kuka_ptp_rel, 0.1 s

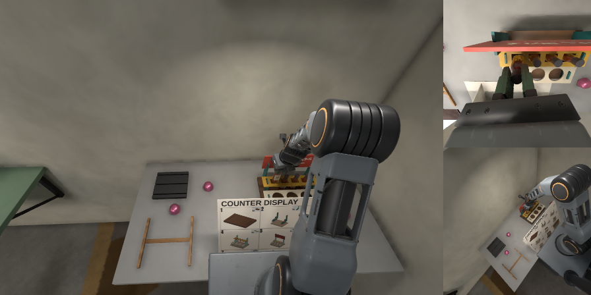R joints 15 30 116 14 21 -37, 497 -97 967, 24 3 -97, 17 -99 1, 18. Torso joints 592. Base. Camera 20 164 1620, 68 -2 -73, -3 -100 0

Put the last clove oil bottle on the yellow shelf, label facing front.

PTP_REL {A1 -0.05, A2 0.06, A3 0.12, A4 1.20, A5 -0.30, A6 -0.25}
GRIP(0.0)
